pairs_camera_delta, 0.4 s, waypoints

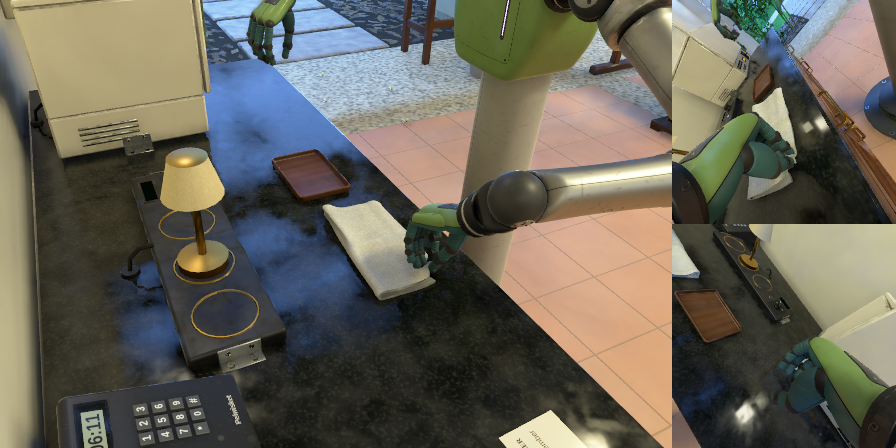R -129 -373 1244, -1 81 59, -64 45 -62, 31, tips 15 24 124, 21 69 125, 4 70 125, -12 69 121, -28 72 109. L 154 58 912, -20 79 58, 51 59 -63, 0, tips 14 -36 125, 21 -50 126, 3 -50 125, -12 -47 122, -28 -49 109. Camera 600, 1 -81 -59

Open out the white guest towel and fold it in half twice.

R: position x=+0 y=+0 z=+0 rotation rx=+0.1 ry=+0.2 rz=+0.7 grip=+1 thumb thumb_x=+0 thumb_y=+0 thumb_z=+0 index index_x=+0 index_y=+0 index_z=+0 middle middle_x=+0 middle_y=+0 middle_z=+0 little little_x=+0 little_y=+0 little_z=+0 | L: position x=-21 y=-21 z=-25 rotation rx=+0.1 ry=+0.0 rz=+0.0 thumb thumb_x=+3 thumb_y=-24 thumb_z=-8 index index_x=-1 index_y=+12 index_z=-4 middle middle_x=+2 middle_y=+5 middle_z=-2 ring ring_x=+0 ring_y=-1 ring_z=+0 little little_x=+0 little_y=+0 little_z=+0
